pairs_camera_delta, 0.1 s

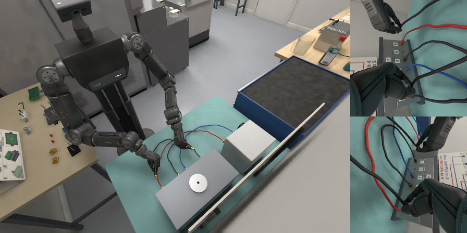R -103 273 839, 11 98 19, 99 -12 2, 0, tips 12 30 105, 13 46 106, 6 38 55, -9 36 49, -18 34 44. L 62 167 909, 67 60 44, 32 -76 56, 0, tips 13 -32 105, 13 -49 105, 6 -38 54, -8 -35 49, -18 -34 44. Base. Camera 921, -6 -61 -79

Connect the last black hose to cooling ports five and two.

R: position x=+21 y=+3 z=+5 rotation rx=-0.4 ry=-6.8 rz=-9.3 grip=+1 thumb thumb_x=+2 thumb_y=+11 thumb_z=-3 index index_x=+2 index_y=-11 index_z=-4 middle middle_x=+0 middle_y=+0 middle_z=+0 ring ring_x=+0 ring_y=+0 ring_z=+0 little little_x=+1 little_y=+0 little_z=+1 | L: position x=+1 y=+19 z=-5 rotation rx=+0.5 ry=+7.6 rz=+10.6 thumb thumb_x=+1 thumb_y=-9 thumb_z=-3 index index_x=+1 index_y=+7 index_z=-2 middle middle_x=+0 middle_y=+0 middle_z=+0 ring ring_x=+0 ring_y=+0 ring_z=+0 little little_x=+0 little_y=+0 little_z=+0 | base forward=+0 left=+0 turn_left=+0.0
